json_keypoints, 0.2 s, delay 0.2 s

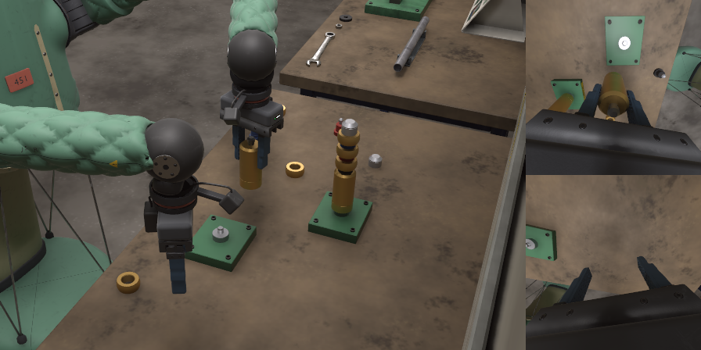R 892 -430 172, 0 0 -100, 56 -83 0, 82. L 831 -112 171, 0 0 -100, -99 11 0, 43. Camera 1404 -1092 914, -40 72 -57, 87 50 2
{"right": {"points": [891.5, -430.3, 292.1, 863.5, -387.5, 172.1, 920.2, -472.3, 172.0]}, "left": {"points": [831.1, -112.4, 291.2, 799.4, -108.7, 171.3, 861.9, -115.5, 171.0]}}

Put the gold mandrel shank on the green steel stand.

{"right": {"points": [891.3, -430.3, 292.1, 863.3, -387.5, 172.2, 919.9, -472.4, 172.1]}, "left": {"points": [810.8, -187.9, 294.2, 784.3, -185.9, 174.3, 836.8, -190.5, 174.2]}}
